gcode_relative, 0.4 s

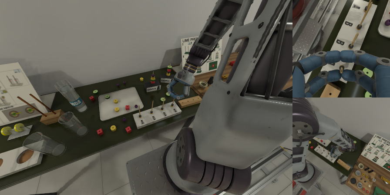R 581 -106 123, -22 48 -85, 91 42 0, 0, tips 18 -6 129, 18 5 129, -18 8 131, -18 -7 131. Base. Head -21 48. Camera 305 162 519, 62 -24 -75, -36 -93 0

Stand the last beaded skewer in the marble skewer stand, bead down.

G91 G1 X-0.1 Y-0.5 Z-4.0 A0.0 B0.0 C0.0 S0.2
